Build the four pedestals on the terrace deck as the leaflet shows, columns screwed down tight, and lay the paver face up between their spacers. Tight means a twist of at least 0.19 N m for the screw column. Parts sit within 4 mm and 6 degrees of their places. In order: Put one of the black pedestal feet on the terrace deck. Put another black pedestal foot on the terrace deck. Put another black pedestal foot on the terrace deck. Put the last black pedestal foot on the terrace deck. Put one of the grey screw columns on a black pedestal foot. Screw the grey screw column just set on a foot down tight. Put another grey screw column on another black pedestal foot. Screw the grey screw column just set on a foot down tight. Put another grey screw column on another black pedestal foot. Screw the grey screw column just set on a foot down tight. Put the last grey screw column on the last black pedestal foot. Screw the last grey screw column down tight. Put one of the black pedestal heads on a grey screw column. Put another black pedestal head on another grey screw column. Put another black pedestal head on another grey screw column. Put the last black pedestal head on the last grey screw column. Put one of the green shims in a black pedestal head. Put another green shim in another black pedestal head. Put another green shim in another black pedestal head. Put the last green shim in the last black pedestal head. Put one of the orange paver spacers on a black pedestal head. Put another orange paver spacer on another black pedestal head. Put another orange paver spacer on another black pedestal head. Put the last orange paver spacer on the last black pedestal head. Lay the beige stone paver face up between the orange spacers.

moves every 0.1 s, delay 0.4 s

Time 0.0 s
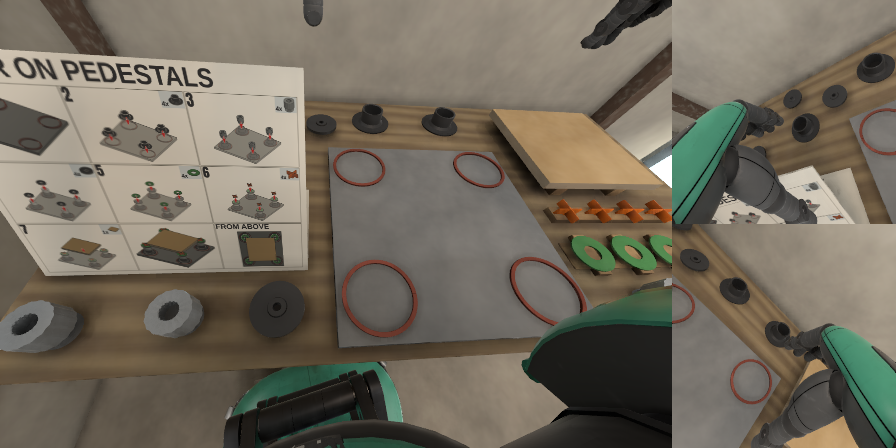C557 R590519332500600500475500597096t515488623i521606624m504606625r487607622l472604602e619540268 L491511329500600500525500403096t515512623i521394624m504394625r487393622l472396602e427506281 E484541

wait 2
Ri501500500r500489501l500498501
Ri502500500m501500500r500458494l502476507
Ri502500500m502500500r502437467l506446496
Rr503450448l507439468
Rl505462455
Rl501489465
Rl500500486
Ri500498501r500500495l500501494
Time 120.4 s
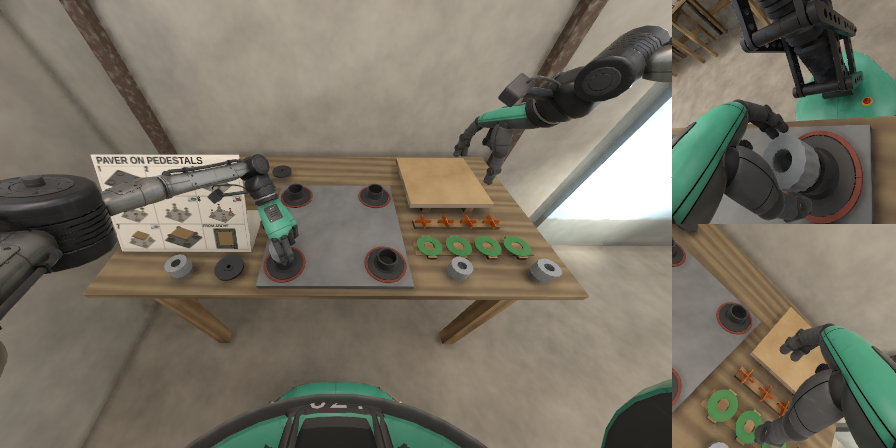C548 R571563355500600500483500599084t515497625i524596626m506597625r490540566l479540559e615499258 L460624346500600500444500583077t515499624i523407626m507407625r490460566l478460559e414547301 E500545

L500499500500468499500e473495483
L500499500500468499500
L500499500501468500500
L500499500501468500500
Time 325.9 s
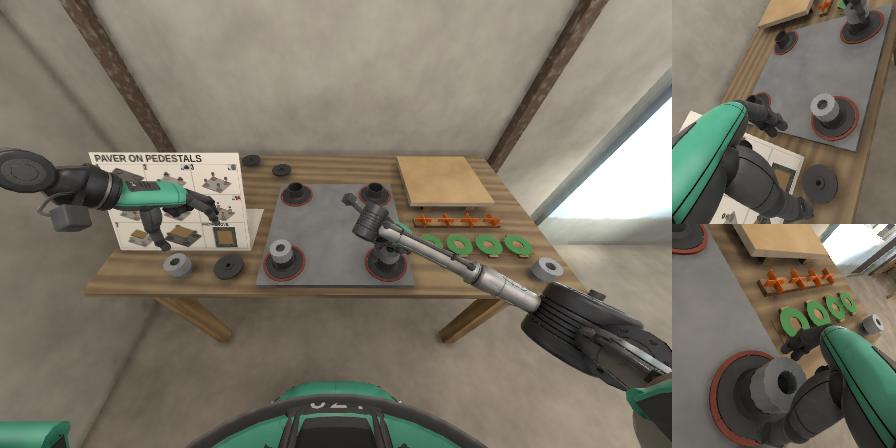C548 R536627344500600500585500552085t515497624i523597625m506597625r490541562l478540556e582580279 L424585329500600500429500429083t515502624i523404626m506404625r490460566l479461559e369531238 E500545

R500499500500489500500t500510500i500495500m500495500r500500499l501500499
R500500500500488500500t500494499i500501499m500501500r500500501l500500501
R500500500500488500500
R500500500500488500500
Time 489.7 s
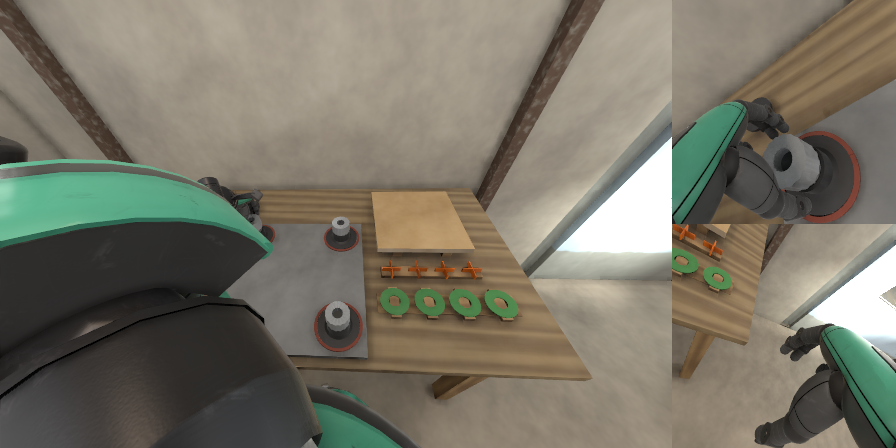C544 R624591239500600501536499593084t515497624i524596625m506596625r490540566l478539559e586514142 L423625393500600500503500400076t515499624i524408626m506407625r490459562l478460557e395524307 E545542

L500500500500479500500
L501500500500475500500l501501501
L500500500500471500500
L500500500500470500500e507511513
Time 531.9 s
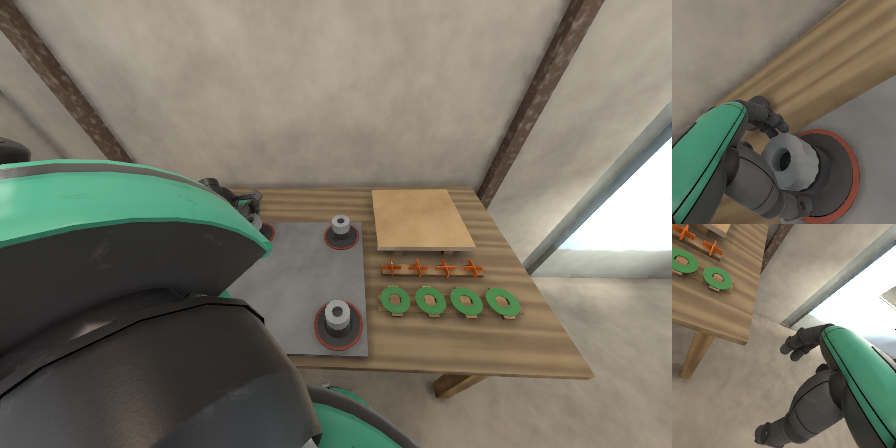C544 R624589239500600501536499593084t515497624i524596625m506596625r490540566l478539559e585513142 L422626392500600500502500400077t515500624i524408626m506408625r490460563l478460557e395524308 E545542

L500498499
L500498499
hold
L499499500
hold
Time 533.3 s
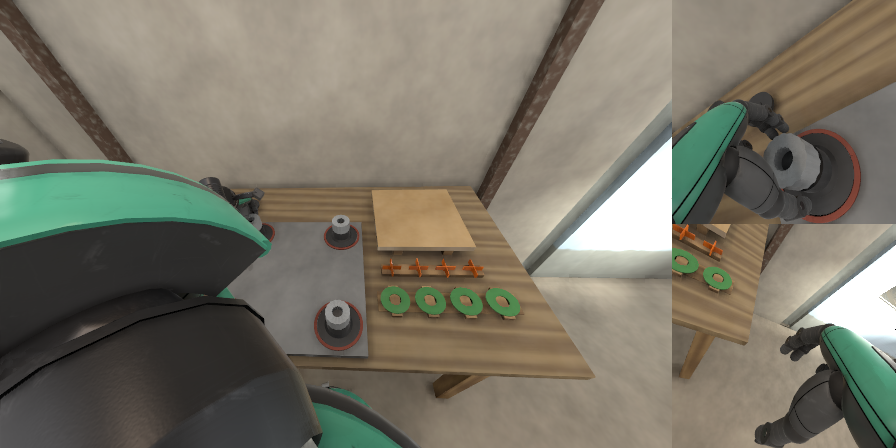C544 R624589239500600501536499593084t515497624i524596625m506596625r490540566l478539559e585513142 L422625392500600500511500401076t515499624i524408626m506408625r490460566l479461559e395525307 E545542

L500500500500469500500
L500499500500470501500
L500500500500470501500
L501500500499469500500
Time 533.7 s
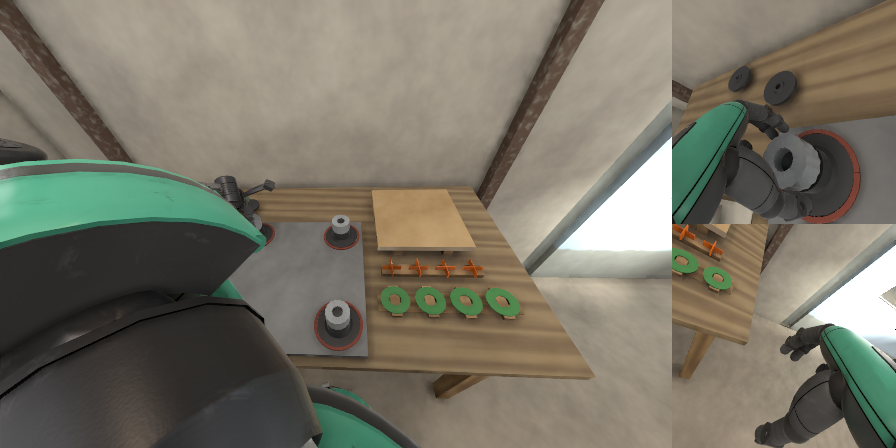C544 R624589239500600501536499593084t515497624i524596625m506596625r490540566l478539559e585513142 L422625392501600500548500412076t515499624i524408626m506408625r490460566l479461559e396528310 E545542

L501500500499469500500
L501499501500470500500
L501499501500470500500
L500500500499469500500
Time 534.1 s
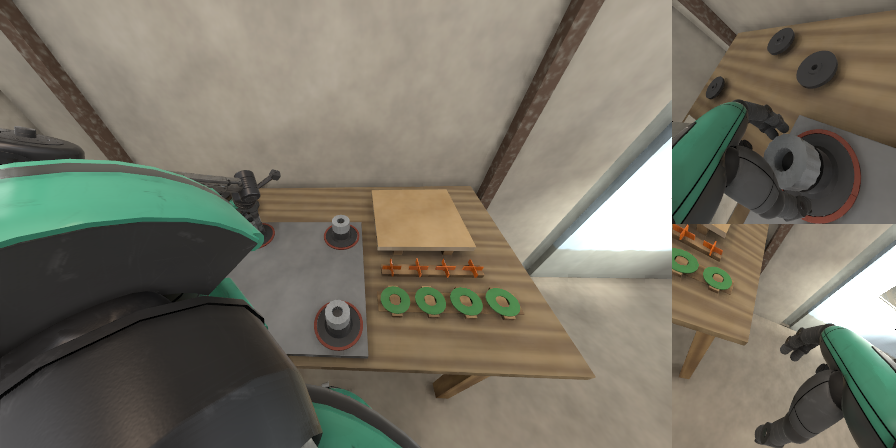C544 R624589239500600501536499593084t515497624i524596625m506596625r490540566l478539559e585513142 L422625392500600501582500442076t515499624i524408626m506408625r490460566l479461559e400530317 E545542

L500500500499469500500
L500500500499470500500
L500500500499470501500
L500500500500470501500
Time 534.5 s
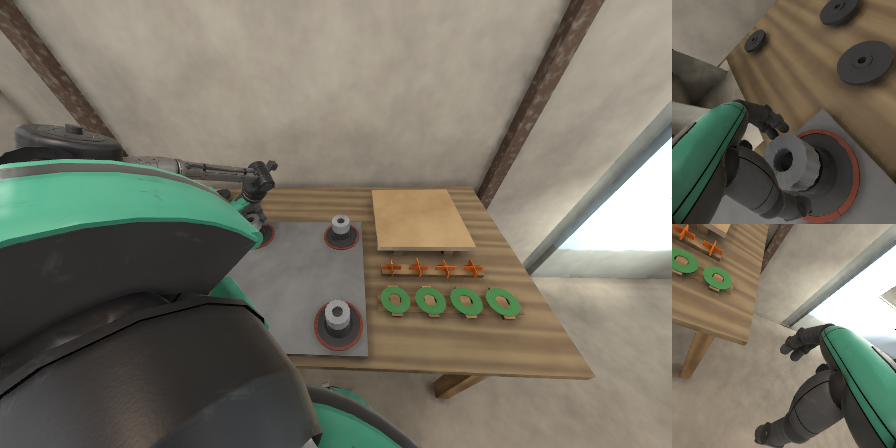C544 R624589239500600501536499593084t515497624i524596625m506596625r490540566l478539559e585513142 L422625392501600501599500484076t515499624i524408626m506408625r490460566l479461559e407533325 E545542

L500500500500470500500
L500500500500470500500
L500499500500470500500e520504512
L500499500500473500500
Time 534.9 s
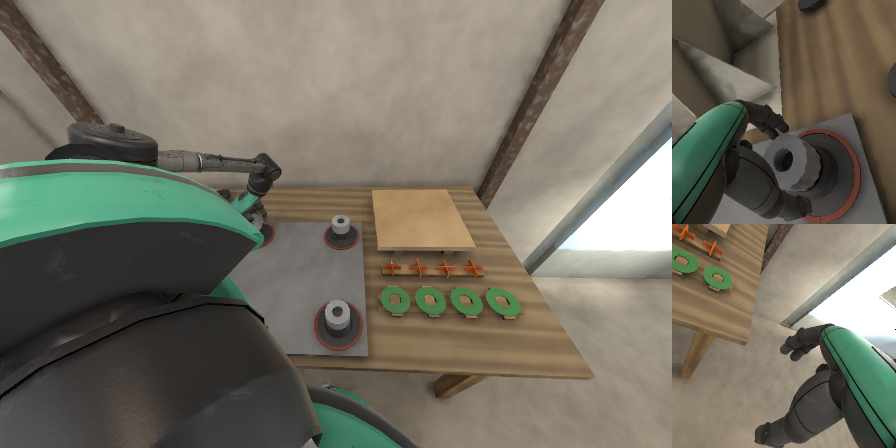C544 R624589239500600501536499593084t515497624i524596625m506596625r490540566l478539559e585513142 L422625392500600500596500529076t515499624i524408626m506408625r490460566l479461559e415535331 E545542

L500499501500477500500
L500501500500483500500
L501500500500489499500
L500500500500494500500
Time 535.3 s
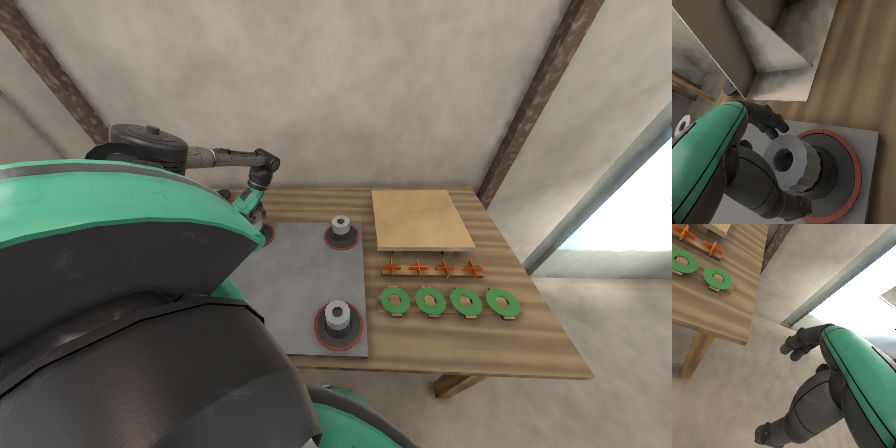C544 R624590239500600501536499593084t515497624i524596625m506596625r490540566l478539559e586514142 L422625392500600500573500568076t515499624i524408626m506408625r490460566l479461559e423539336 E545542

hold
L500499500500500500500
hold
Lt500497500i500502500m500503500
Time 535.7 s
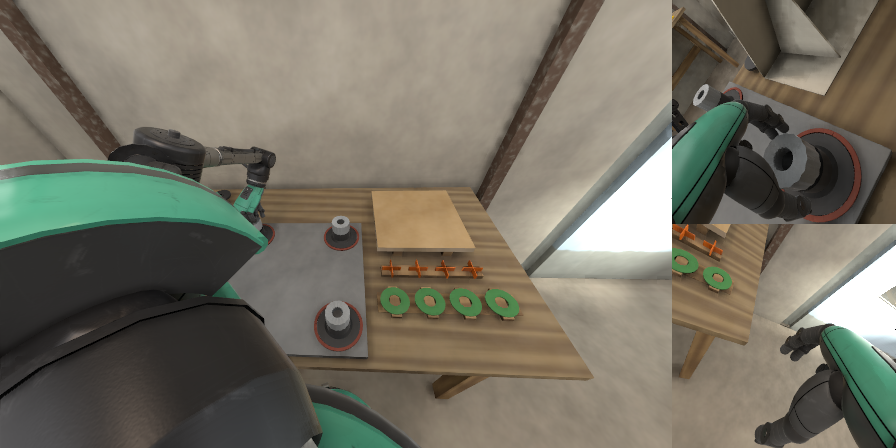C544 R624590239500600501536499593084t515497624i524596625m506596625r490540566l478539559e586514142 L422626392500600500556500583076t515499624i524408626m506408625r490460566l479461559e428541339 E545542

L499500500t500495500i500504500m500505500
Lt500495500i500504500m500505500
Lt500495500i500504500m500505500
Lt500495500i500504500m500505500
Lt500496500i500504500m500505500
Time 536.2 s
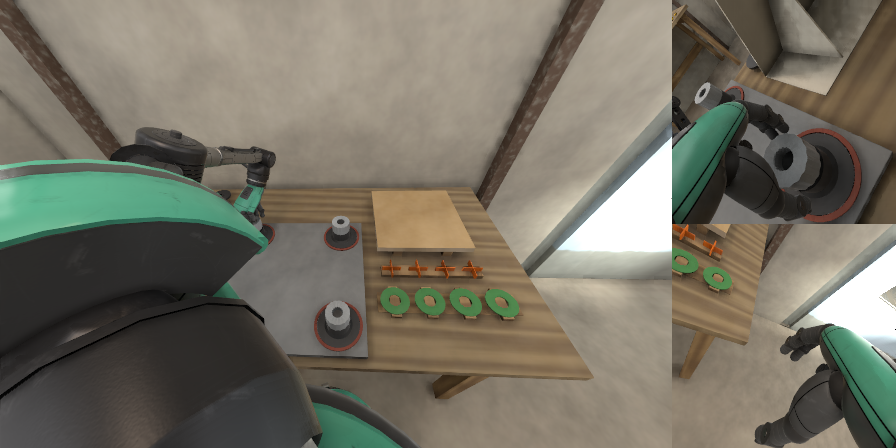C544 R624590239500600501536499593084t515497624i524596625m506596625r490540566l478539559e586514142 L422626392500600500555500583073t515497624i524409626m506409625r490460566l479461559e428541339 E545542

Lt500496500i500504500m500505500
Lt500496500i500504500m500505500
Lt500496500i500504500m500505500
Lt500501500i500505500m500500499
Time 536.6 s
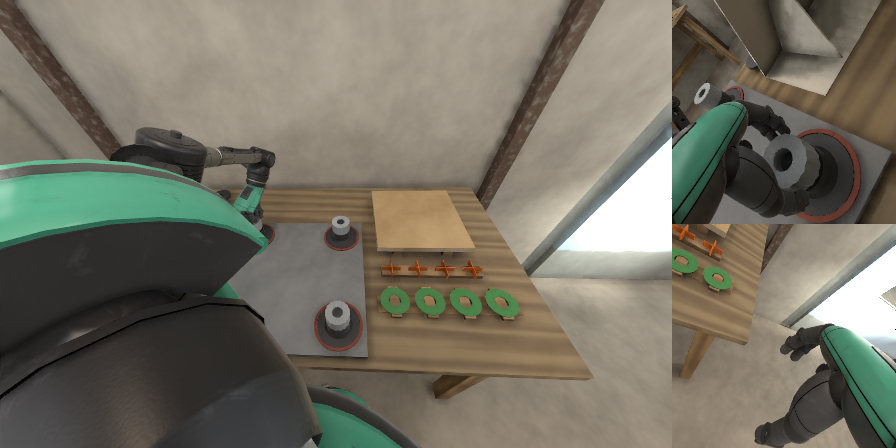C544 R624590239500600501536499593084t515497624i524596625m506596625r490540566l478539559e586514142 L422626392500600500555500583061t515491624i524414626m506416626r490460566l479461559e428541339 E545542

Lt500501500i500505500
Lt500499500i500500499m500501500
Lt501486499i499505499m500507499r500500499l500500499
Lt502474496i499512499m500513498r500500497l500500498
Lt502466492i498517497m500517495l500500497
Lr500500497
L500500500500503500500t502467492i498518497m500519495r500500497l501499497
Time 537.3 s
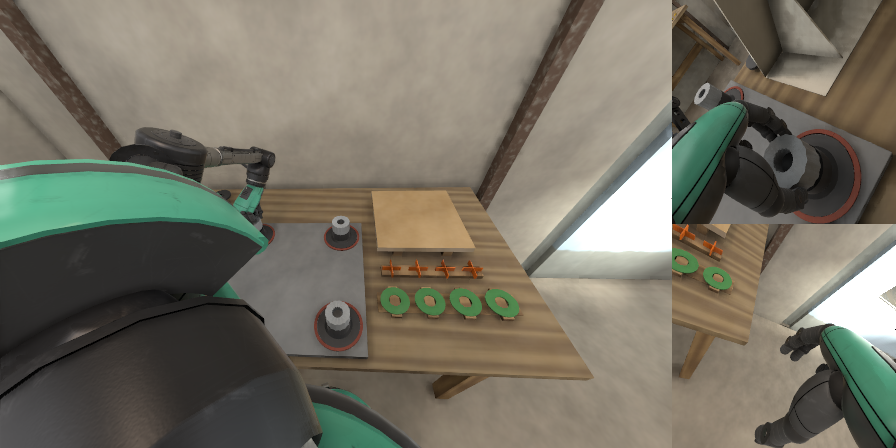C544 R624590239500600501536499593084t515497624i524596625m506596625r490540566l478539559e586514142 L422626392500600500555500583054t515489624i524420625m506419625r490460566l479461559e428541339 E545542

L500501500500506500500r500500497
L500502500500510500500r500500497l501499498
L500502500500513500500r500499497l500500498
L500502500500516500500
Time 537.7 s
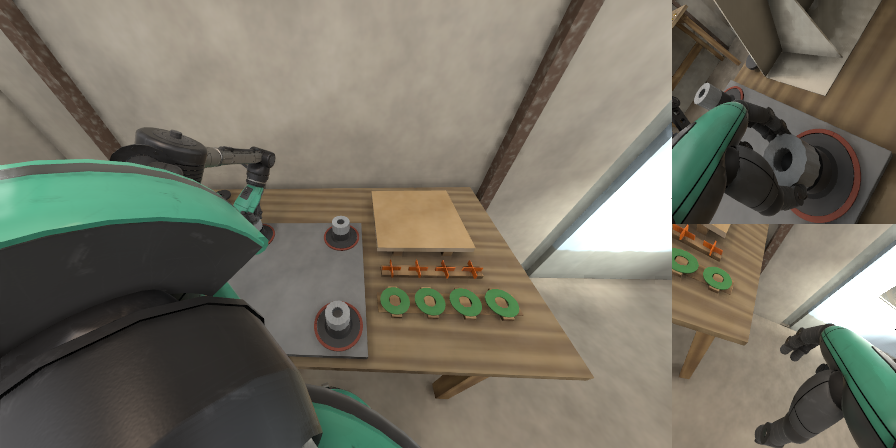C544 R624590239500600501536499593084t515497624i524596625m506596625r490540566l478539559e586514142 L422626392500600500556500583050t515486624i524421625m506421625r490460562l479461556e428541339 E545542

L501503500500518500500t501466491r500499498l500500498
L501503500500519500500
L501502500500519500500
L501502500500519500500r499499499l500499499
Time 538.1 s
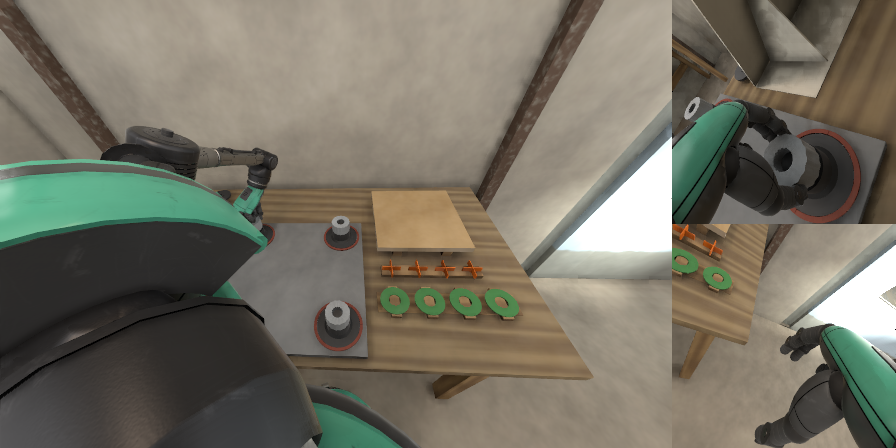C544 R624590239500600501536499593084t515497624i524596625m506596625r490540566l478539559e586514143 L422626393500600500568500573050t516486625i524422625m506421625r490460559l479460553e426540338 E545542

L501503500499519500500
L501502500499519500500
L501502500500519500500r500499499l500499500
L500502500500519499500
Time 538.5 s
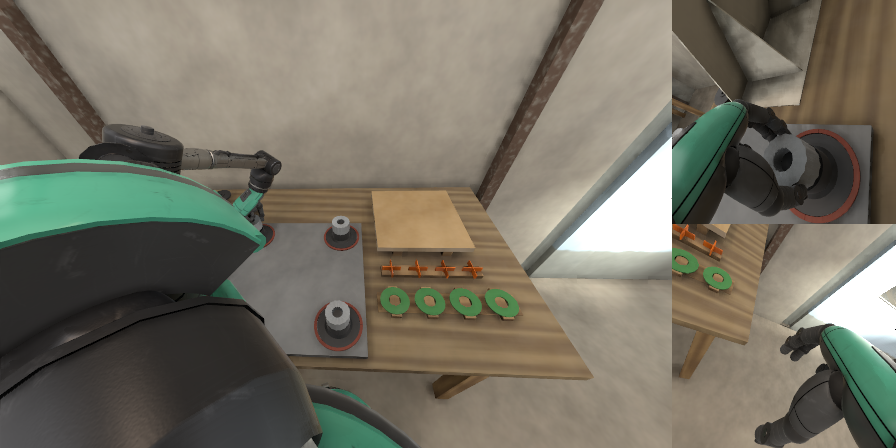C544 R624590239500600501536499593084t515497624i524596625m506596625r490540566l478539559e586514143 L422626393500600501585500552050t516486624i524421625m506421625r491459557l479460552e421538336 E545542

L500502500500519499500
L501503500500520500500
L501503500500520500500
L500502499500519500500e488500490
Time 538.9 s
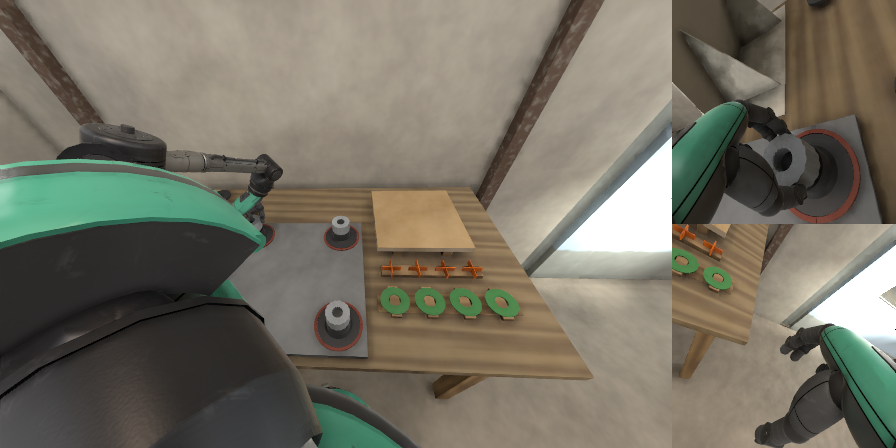C544 R624590239500600501536499593084t515497624i524596625m506596625r490540566l478539559e586514142 L422626393500600500596500527050t515486624i524421625m506421625r490458556l478459551e417536333 E545542

L500502499500519500500
L500502499500519500500
L500503499499519500500
L500503499499519500500e490499489
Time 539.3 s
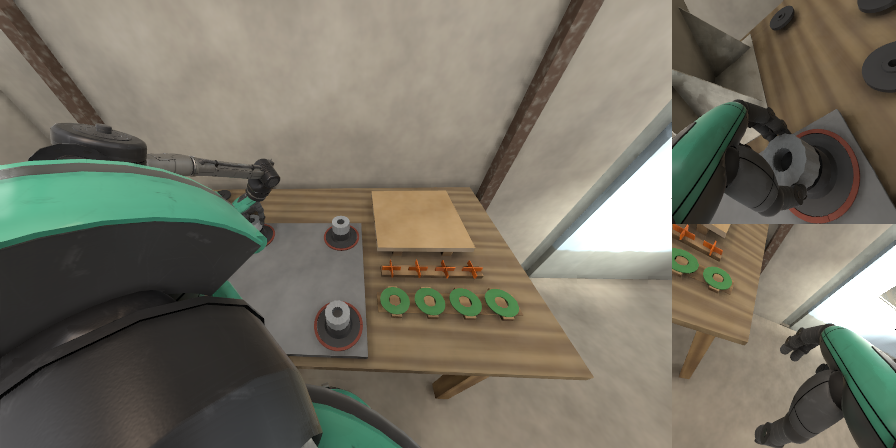C544 R624590239500600501536499593084t515497624i524596625m506596625r490540566l478539559e586514143 L422626393500600500600500499050t515486624i524421625m506421625r490458556l478458551e412535329 E545542

L500503499500519500500
L500503500500519500500
L500503500500519500500
L500503499500519500500e490498488
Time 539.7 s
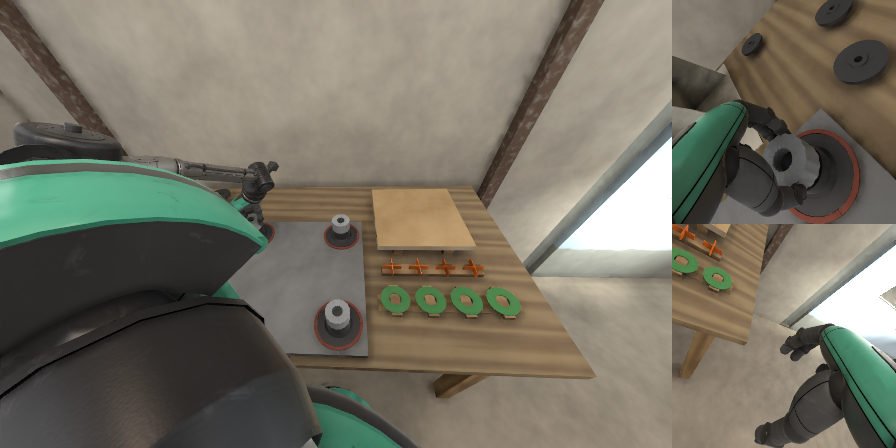C544 R623589239500600501536499593084t515497624i524596625m506596625r490540566l478539559e585513142 L422625392500600500596500472050t515486624i524421625m506421625r490458556l478458551e407532325 E545542

L501503499499519500500
L501503499499519499500
L501502499500520499500
L501502499500520500500
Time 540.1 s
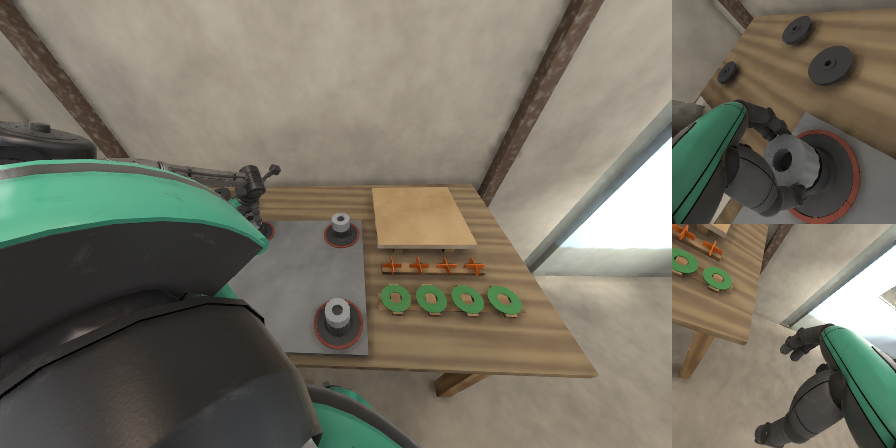C545 R623588238500600501536499593084t515497624i524596625m506596625r490540566l478539559e584512142 L421624392499600501585501447050t515486624i524422625m506421625r490458556l478458551e402530320 E545542

L501503499500519500500
L500502499500519500500e493498490
L501502499500519500500
L500502499500519500500
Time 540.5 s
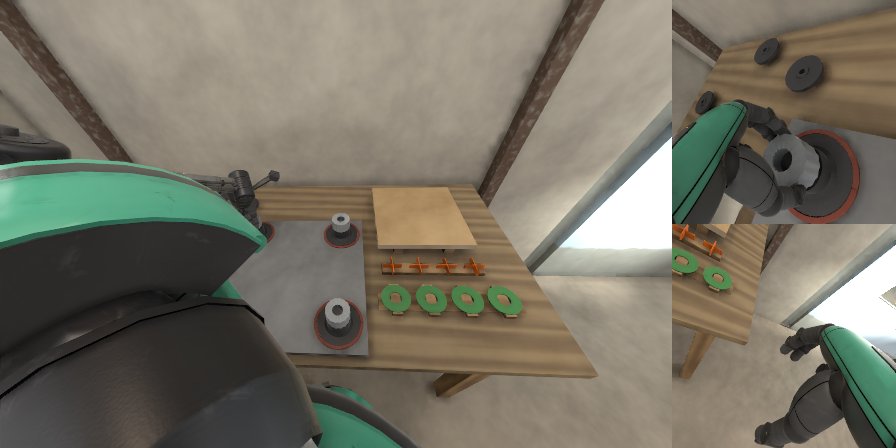C545 R623588238500600501536499593084t515497624i524596625m506596625r490540566l478539559e585512142 L422624392500600500566500425050t515486624i524421625m506421625r490458556l478458551e399529315 E545542

L500503499499519500500
L500502499499519500500
L500502500500519499500
L499502500500517499500
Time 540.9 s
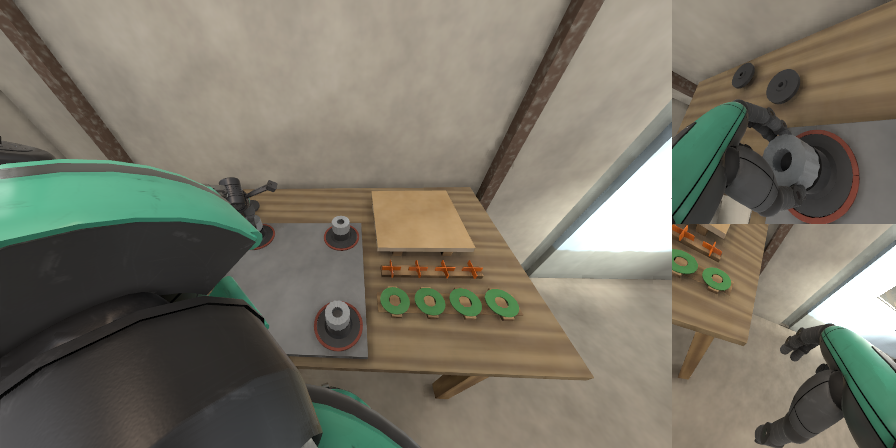C544 R624590239500600501536499593084t515497624i524596625m506596625r490540566l478539559e586514142 L422626393500600501544501410050t514486624i524422625m506421625r490458556l478458551e397529311 E545542

L499502499500515500500
L499503500500511500500
L500503500500508500500
hold
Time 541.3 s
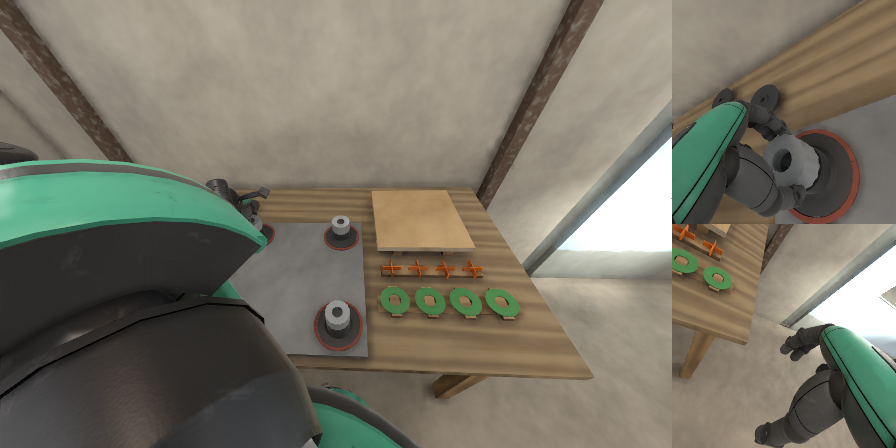C544 R624590239500600501536499593084t515497624i524596625m506596625r490540566l478539559e586514142 L422626393500600500518500402050t514486624i524422625m506421625r490458556l478458551e395527308 E545542

Lt504466492r500499500
hold
hold
L499502499t502482498i499509499m500509498
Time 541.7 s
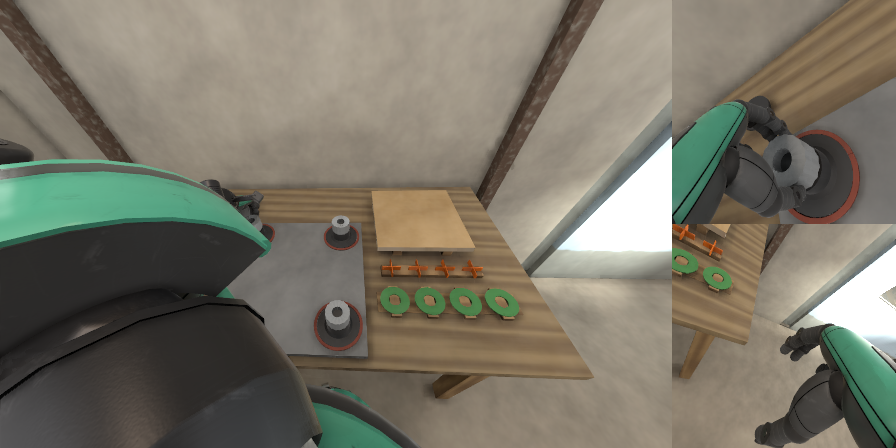C544 R624590239500600501536499593084t515497624i524596625m506596625r490540566l478539559e585514143 L422626393500600501503501400050t514486624i524422625m506421625r490458556l478458551e395525308 E545542

L499502499499500500500t499500500i500501500m500501500r500501500
L500502499t500501500i500499500m500499500
L500501499t500501500i500498500m500499500
Lt500501500i500498500m500498500
Lt500502500i500498500m500498500
L500499500t500508500i499492500m500492500r500501502l500501501
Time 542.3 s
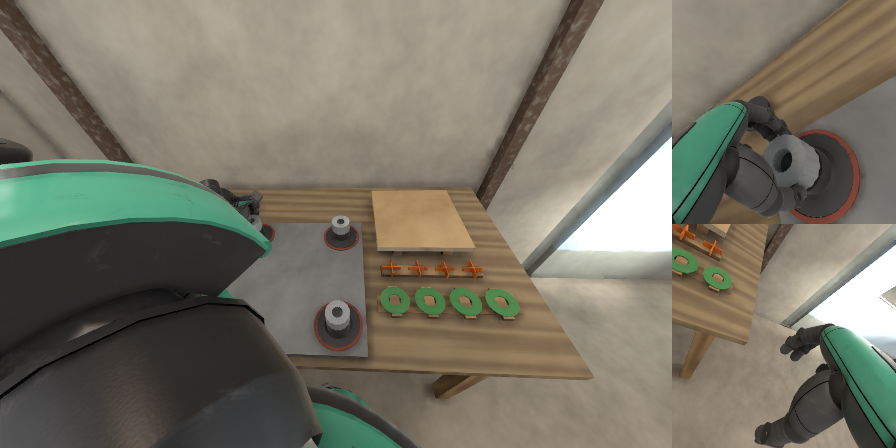C544 R624590239500600501536499593084t515497624i524596625m506596625r490540566l478539559e586513142 L422626393500600500502500400052t514488624i524421625m506420625r490457556l478458551e395525308 E545542

L500498500t500511500i499487500m500487500r500502506l501502505
Lt500508500i500491500m500491500l500501504
Lm500497500l500501503
Lt501501500r500500502l500500502
Lt501500500r500500502
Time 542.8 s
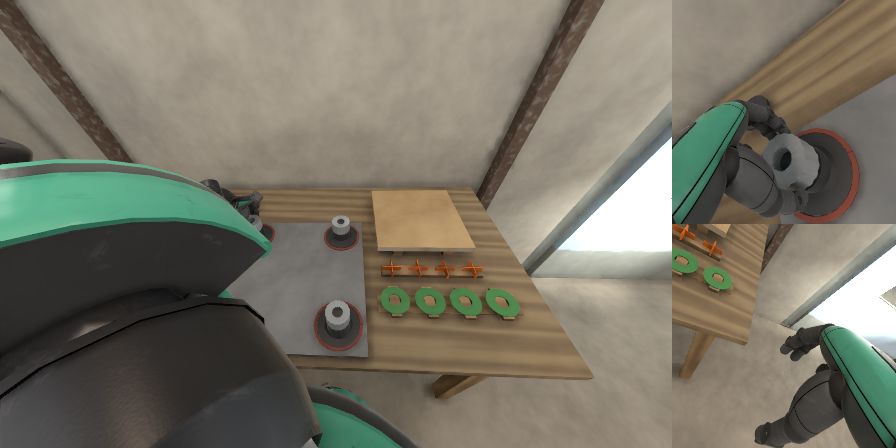C544 R624590239500600501536499593084t515497624i524596625m506596625r490540566l478539559e586513142 L422626392500600500502500400064t514493624i524414626m506414625r490458557l478459552e395525308 E545542

Lr500500502l500500502
L500500500500497500500r500500502
L500500500500492500500r500500502l500500502
L501499501500485500500l501501502
L500499500500479500500
L500500500500474500500e502511504
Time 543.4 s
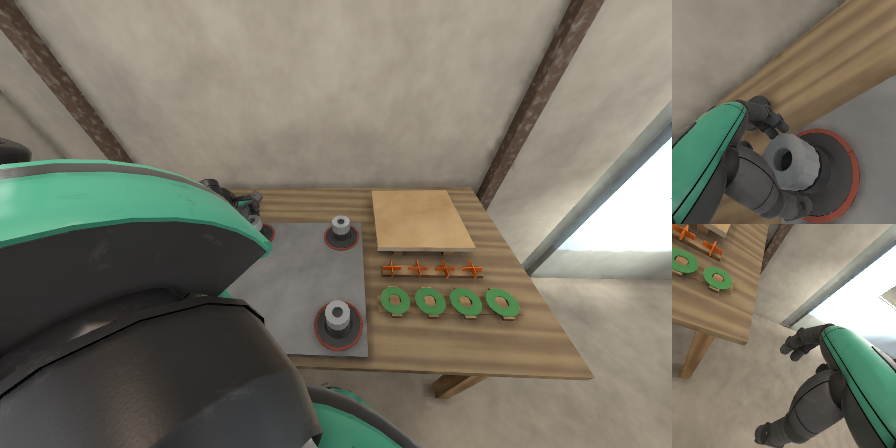C544 R624590239500600501536499593084t515497624i524596625m506596625r490540566l478539559e586513142 L422626392500600500502500400076t515499624i524407626m506408625r490460564l478460557e395524308 E545542

L500500500500471500500
L500500500500470500500
L501499501500470500500
L500500501500469501500
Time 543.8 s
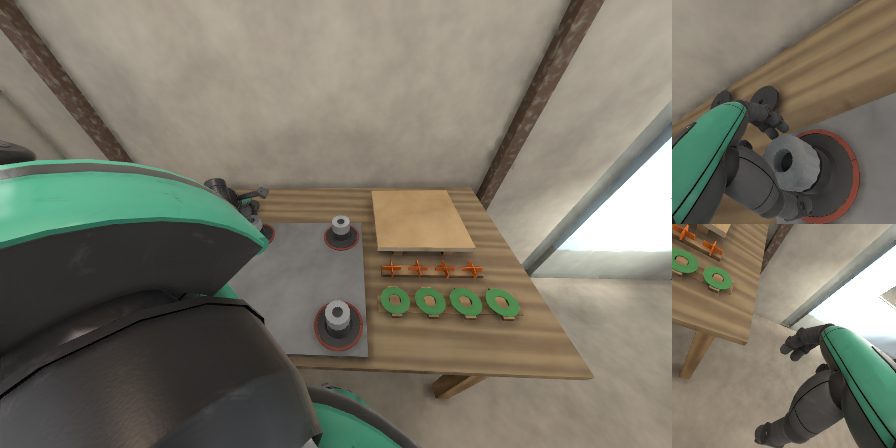C544 R624590239500600501536499593084t515497624i524596625m506596625r490540566l478539559e586513142 L422626392500600500523500403076t515499624i524407626m506408625r490460566l479461560e395527308 E545542

L500500500499469501500
L500500500499469500500
L500500500500469500500
L500500500500470500500
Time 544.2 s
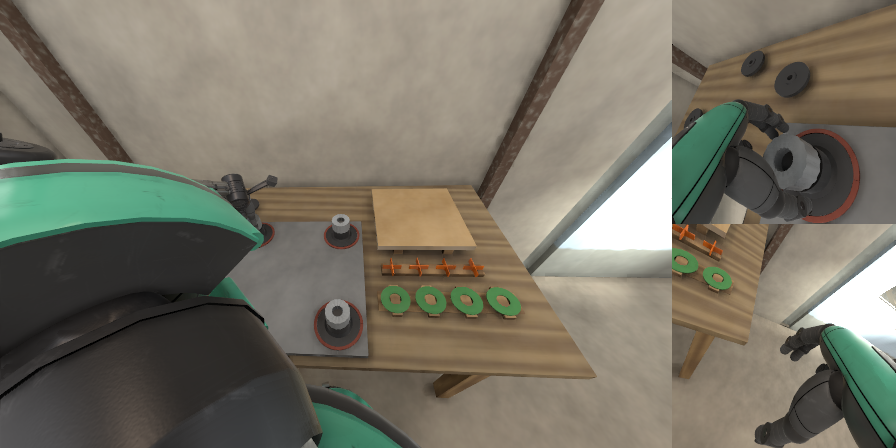C544 R623589239500600501536499593084t515497624i524596625m506596625r490540566l478539559e585513142 L422625392501600500562500421076t515499624i524407626m506408625r490460566l479461560e397529312 E545542

L500500500499470500500
L501499500499469500500
L501499500499469501500
L500500500500470501500
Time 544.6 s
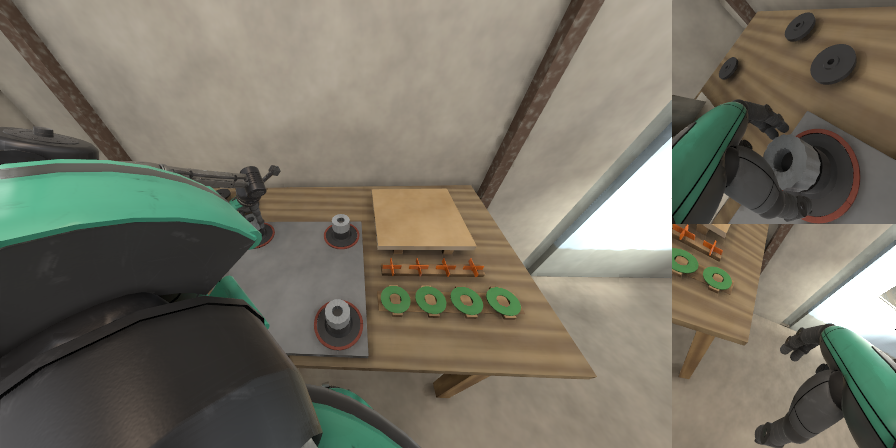C544 R623589239500600501536499593084t515497624i524596625m506596625r490540566l478539559e585513142 L422625392500600501590500457076t515499624i524407626m506408625r490460566l479461560e403532320 E545542

L500500500500470500500
L500500500500470500500e520502515
L500499501499470500500
L500499501500470500500
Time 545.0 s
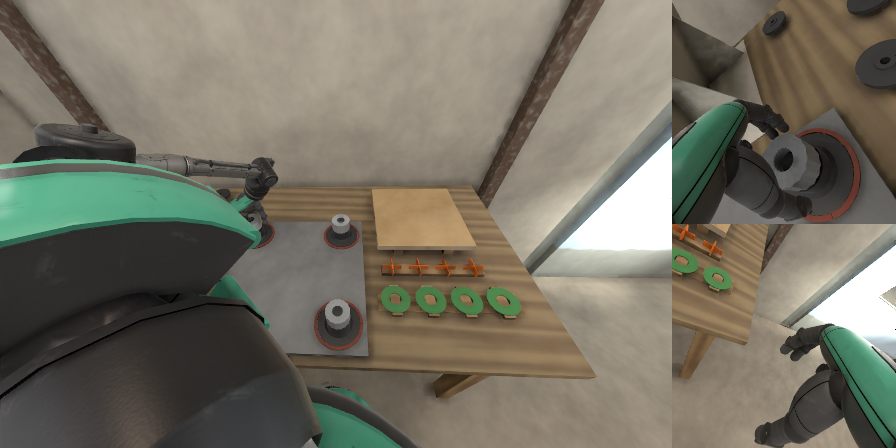C544 R623589239500600501536499593084t515497624i524596625m506596625r490540566l478539559e585513142 L422625392500600500600500502076t515499624i524407626m506408625r490460566l479461560e411534328 E545542

L500501500500470500500
L500500500500473500500
L500499500500477500500
L500499500500483500500
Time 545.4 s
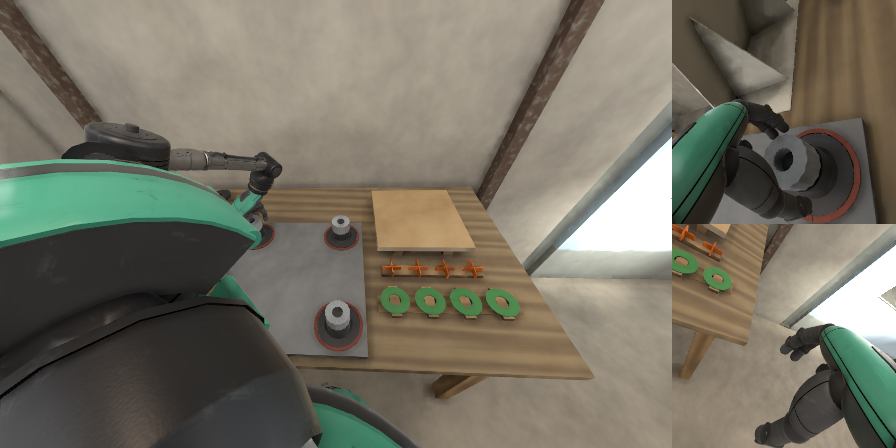C544 R624590239500600501536499593084t515497624i524596625m506596625r490540566l478539559e586513142 L422626392500600500589500545076t515499624i524407626m506408625r490460566l479461560e419537334 E545542

L500500500500489500500
L499500500500494500500
hold
hold
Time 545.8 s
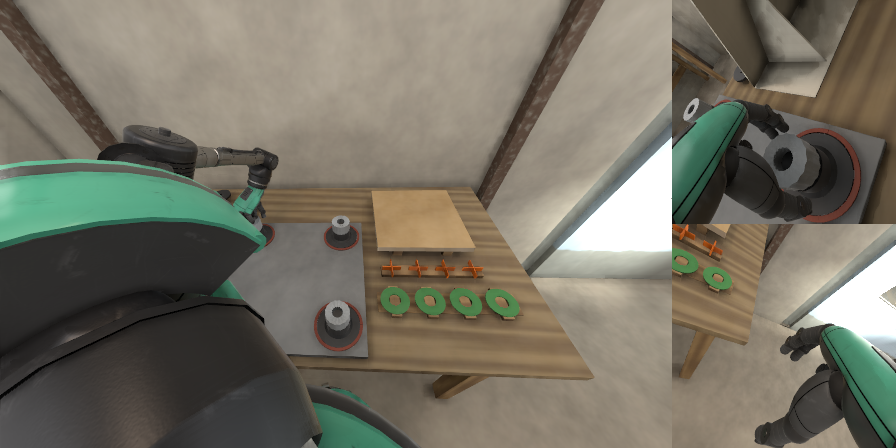C544 R624590239500600501536499593084t515497624i524596625m506596625r490540566l478539559e586513142 L422626392500600500564500577076t515499624i524407626m506408625r490460566l479461560e426540338 E545542

Lt500497500i500502500m500503500
Lt500495500i500504500m500505500
Lt500495500i500504500m500505500
Lt500495500i500504500m500505500
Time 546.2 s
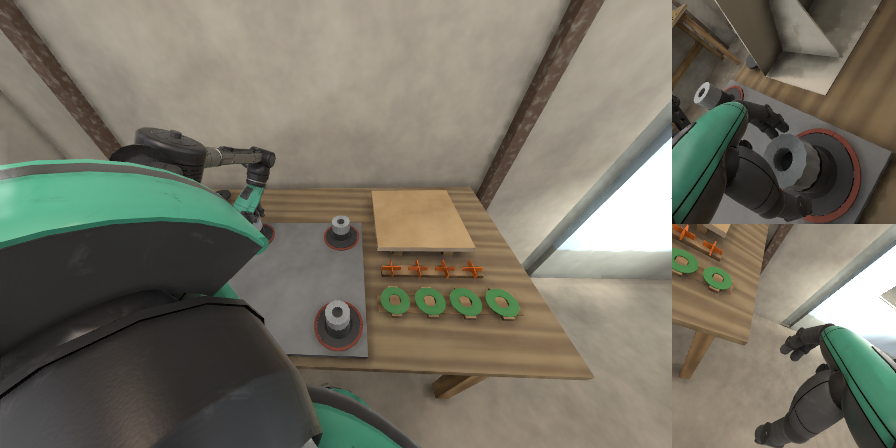C544 R624590239500600501536499593084t515497624i524596625m506596625r490540566l478539559e586513142 L422626392500600500555500583076t515499624i524407626m506408625r490460566l479461560e428541339 E545542

Lt500495500i500504500m500505500
Lt500495500i500504500m500505500
Lt500496500i500505500m500505500
Lt500496500i500505500m500505500
Lt500496500i500505500m500505500
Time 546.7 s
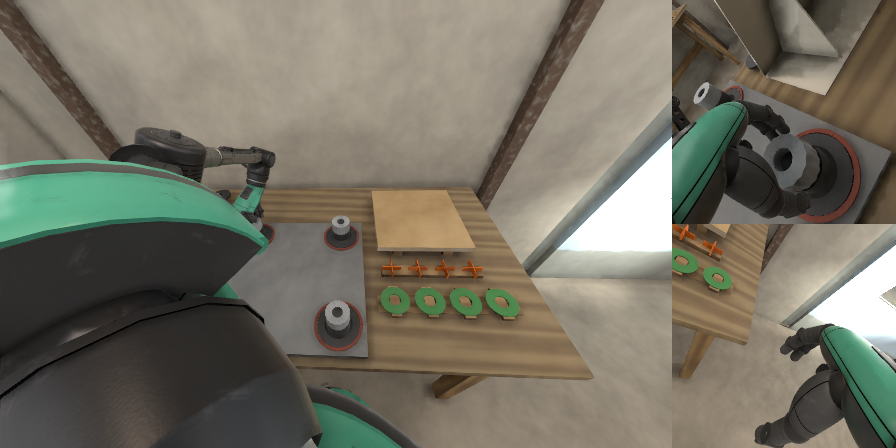C544 R624590239500600501536499593084t515497624i524596625m506596625r490540566l478539559e586513142 L422626392500600500555500583066t515494624i524412626m506413625r490460566l479461560e428541339 E545542

Lt500496500i500505500m500500499
Lt499500500i500501500m500501500
Lt500488499i499505500m500507499r500500499l500499499
Lt501475496i499511498m500513497r500500497l500500497
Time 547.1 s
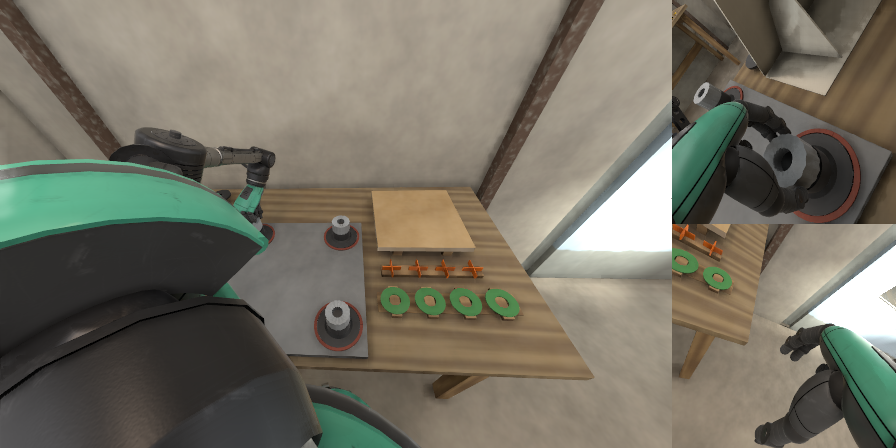C544 R624590239500600501536499593084t515497624i524596625m506596625r490540566l478539559e586513142 L422626392500600500555500583055t515489624i524418626m506419626r490460566l479461560e428541339 E545542

Lt503466492i498517497m500517495
Lr500500497l501500497
L500500500500501500500t503466491i498518497m499518495r500500497l501499497
L500500500500503500500
L500501499500506500500r500500497l500500498
L500502499500509500500l500500498
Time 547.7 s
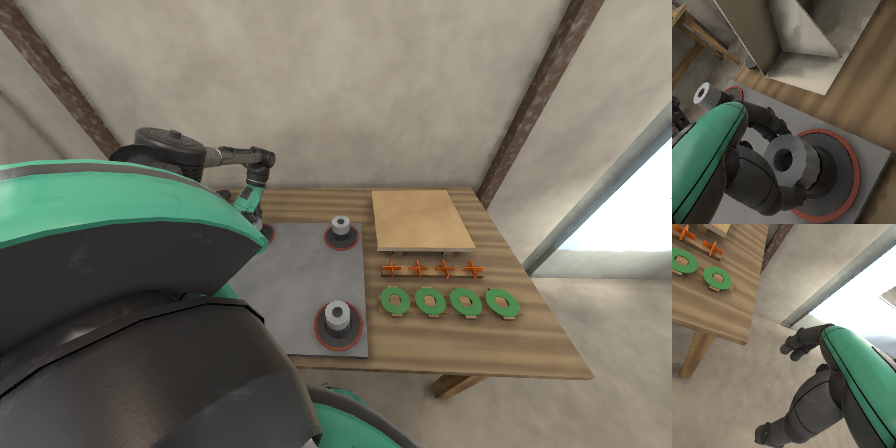C544 R624590239500600501536499593084t515497624i524596625m506596625r490540566l478539559e586513142 L422626392500600500555500583050t515486624i524420625m506421625r490460563l479461557e428541339 E545542

L500503500500512500500r500499497l500500498
L500503500499516500500
L501503500499518500500
L501503500500519500500t501467491r499499499l500499499
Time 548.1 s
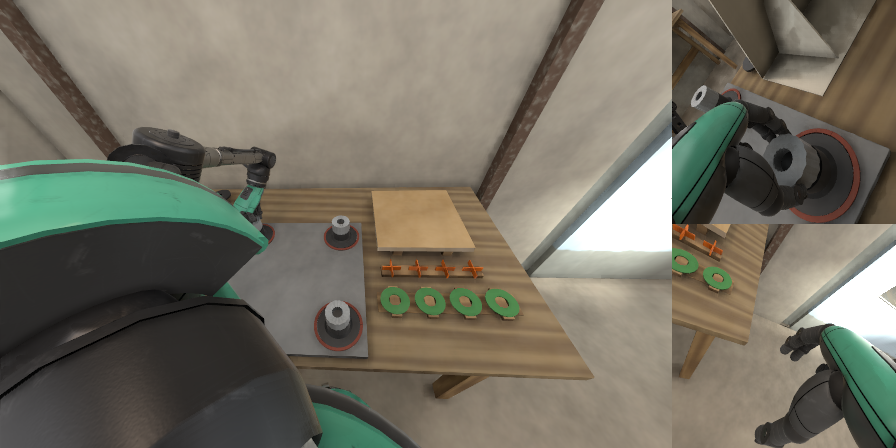C544 R624590239500600501536499593084t515497624i524596625m506596625r490540566l478539559e586513142 L422626392500600500559500581050t516486624i524420625m505421625r490460560l479460554e427541339 E545542

L500503500500519500500
L500503500500519500500
L501503500500519500500t500467492r500499499l500499499
L501503500500520500500
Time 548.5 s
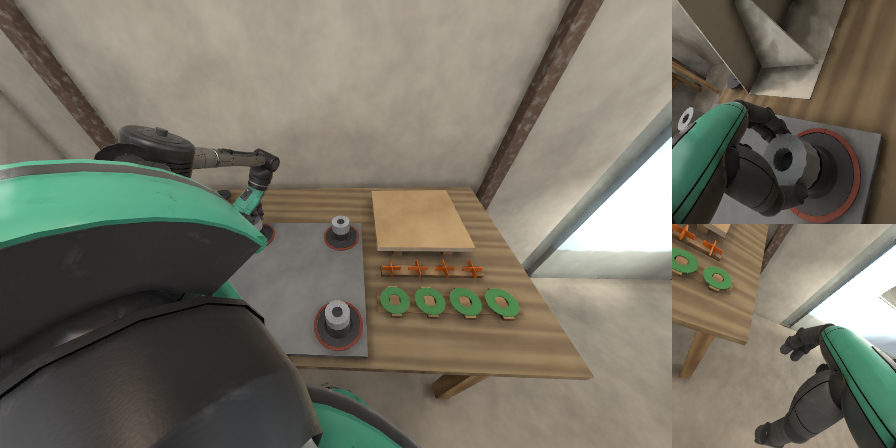C544 R624590239500600501536499593084t515497624i524596625m506596625r490540566l478539559e586514143 L422626393500600500575500566050t517486624i524420625m505421625r491459558l479460552e424539337 E545542

L501503500499520500500
L501503500499519499500
L500503500500519499500
L500503500500519500500
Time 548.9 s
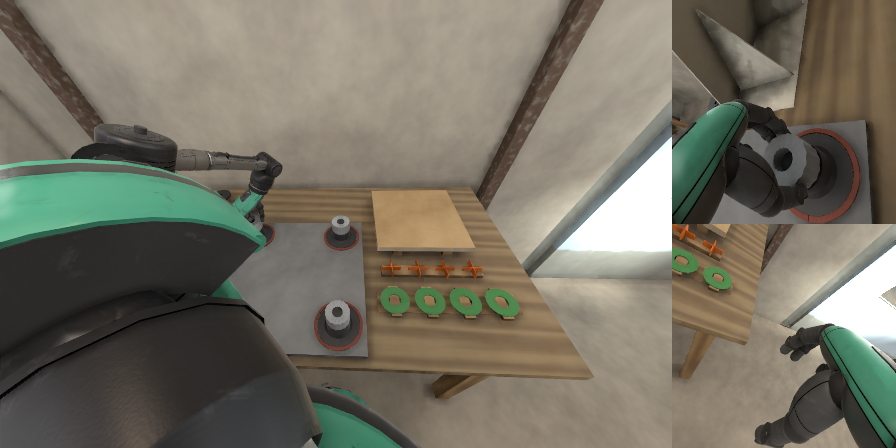C544 R624590239500600501536499593084t515497624i524596625m506596625r490540566l478539559e586514143 L422626393500600501590500543050t516486624i524420625m505421625r490458557l478459551e419537335 E545542

L500503499500519500500
L501503499500519500500
L501503500499519500500e489500490
L500503500499520500500
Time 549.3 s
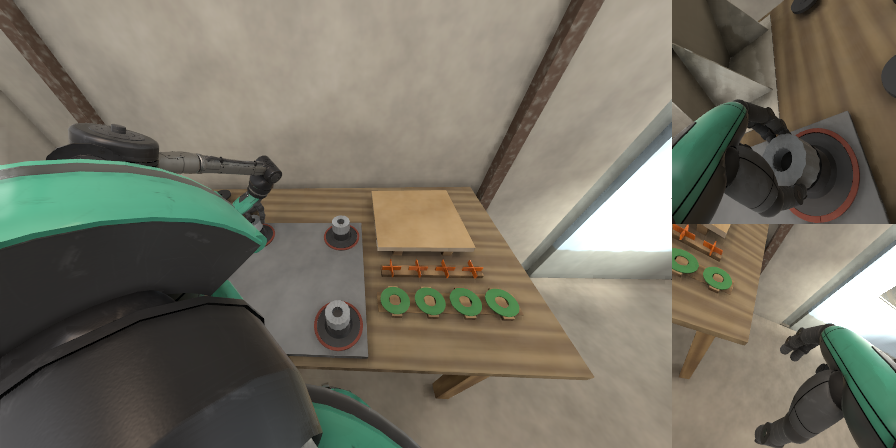C544 R624590239500600501536499593084t515497624i524596625m506596625r490540566l478539559e586514143 L422626393500600500599500516050t515486624i524421625m505421625r490458556l478458551e414535331 E545542

L500503499500520500500
L500503499500519500500
L500503499500519500500e489499488
L500503499500519500500
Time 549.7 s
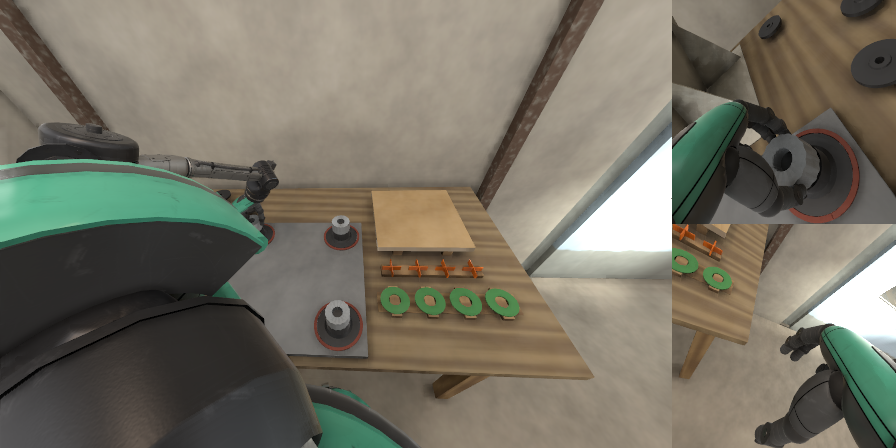C544 R624590239500600501536499593084t515497624i524596625m506596625r490540566l478539559e585513142 L422626393500600500599500489050t515486624i524421625m505421625r490458556l478458551e410534327 E545542

L500503499499519500500
L500503500499519500500
L500503500500519500500e491498488
Re502498500 L500503499500519500500
